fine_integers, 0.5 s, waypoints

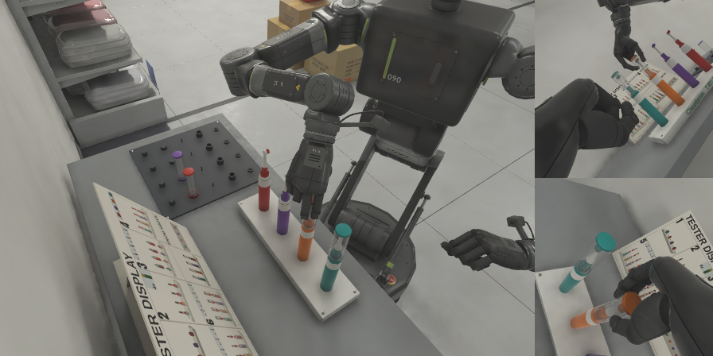R 506 -19 211, 1 -2 -100, 94 33 0, 21, tips 14 27 124, 24 63 125, 7 64 126, -10 44 56, -22 42 51. L 388 250 117, 55 -57 -61, -25 58 -77, 0, tips 35 -65 102, 21 -42 64, 6 -40 64, -10 -38 59, -22 -37 55. Base. Camera 916 159 741, -57 -40 -72, -59 80 2
50624,-1892,21129,18016,25506,-115,2142,1447,2709,12425,2398,6334,12513,684,6369,12574,-1011,4354,5584,-2235,4171,5111,38771,24972,11723,-6603,24009,-10802,0,3474,-6511,10222,2074,-4218,6372,576,-3981,6420,-995,-3768,5879,-2214,-3741,5485,0,0,0

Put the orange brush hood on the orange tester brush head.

50624,-1892,20529,18022,25505,-123,641,1723,5352,11521,2136,5125,12108,586,5081,12040,-1021,4366,5561,-2201,4167,5136,38741,24935,11729,-6704,24067,-10788,0,3475,-6486,10138,2076,-4214,6368,576,-3982,6408,-999,-3771,5872,-2174,-3715,5490,-11,-14,-1
